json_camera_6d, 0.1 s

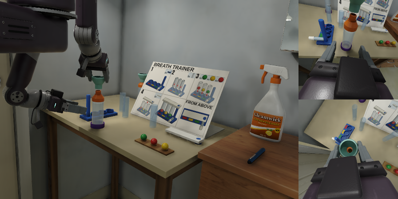R -202 -87 921, -1 54 84, 100 9 -5, 57. L -274 32 892, 72 21 66, 63 21 -75, 73. Base. Camera 344, 7 -97 -23
{"right": {"position": [-0.202, -0.087, 0.921], "rotation": [0.097, -0.836, 0.540, 0.995, 0.086, -0.045], "gripper": 0.057}, "left": {"position": [-0.274, 0.032, 0.892], "rotation": [0.300, -0.954, -0.017, 0.628, 0.211, -0.749], "gripper": 0.073}, "base": [0.000, 0.000, 0.000]}

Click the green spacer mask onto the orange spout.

{"right": {"position": [-0.203, -0.085, 0.920], "rotation": [0.097, -0.836, 0.540, 0.995, 0.086, -0.045], "gripper": 0.047}, "left": {"position": [-0.274, 0.032, 0.892], "rotation": [0.300, -0.954, -0.017, 0.628, 0.211, -0.749], "gripper": 0.073}, "base": [0.000, 0.000, 0.000]}
